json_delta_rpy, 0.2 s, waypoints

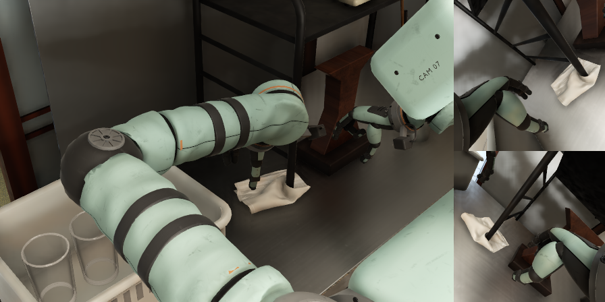R 419 -305 949, 28 11 -95, 96 0 28, 37, tips 12 6 104, 14 75 107, 5 36 62. L 479 -84 976, 5 6 -100, -97 26 -3, 60, tips 13 -3 105, 18 -75 105, 3 -75 105. Camera -101 474 1604, 60 -54 -59, -67 -74 -1

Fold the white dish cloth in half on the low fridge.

{"right": {"position": {"x": -1.1, "y": -1.0, "z": 2.0}, "rotation": {"roll": -0.1, "pitch": 0.0, "yaw": 0.0}, "grip": 0.43, "thumb": {"thumb_x": 0.7, "thumb_y": 1.0, "thumb_z": -0.2}, "index": {"index_x": -0.7, "index_y": -2.8, "index_z": -1.2}, "middle": {"middle_x": 0.0, "middle_y": 0.0, "middle_z": 0.1}}, "left": {"position": {"x": -1.4, "y": 1.9, "z": 0.0}, "rotation": {"roll": 0.1, "pitch": 0.1, "yaw": 0.1}, "thumb": {"thumb_x": 0.1, "thumb_y": 0.0, "thumb_z": 0.0}, "index": {"index_x": -0.1, "index_y": 0.5, "index_z": 0.0}, "middle": {"middle_x": 0.1, "middle_y": 0.4, "middle_z": 0.0}}}
